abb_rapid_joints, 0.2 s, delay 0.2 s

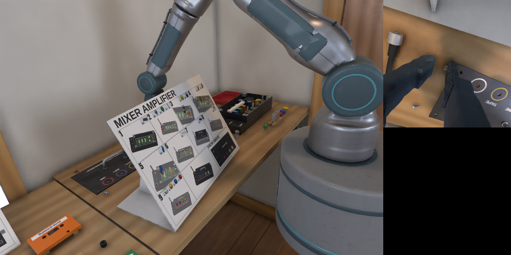R joints -14 44 101 0 35 6, 576 134 818, 0 0 -100, -13 99 0, 22. Torso joints 160. Base. Camera -46 691 1282, 58 -69 -43, -78 -62 -7
MoveAbsJ [-13.7,43.8,100.8,0.4,35.2,5.6], vmax, fine, tool0;
g_MoveTo 22.0;
Set_torso [159.8];
Set_base [0.0,0.0,0.0];

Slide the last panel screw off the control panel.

MoveAbsJ [-12.9,43.8,101.0,0.3,35.1,4.9], vmax, fine, tool0;
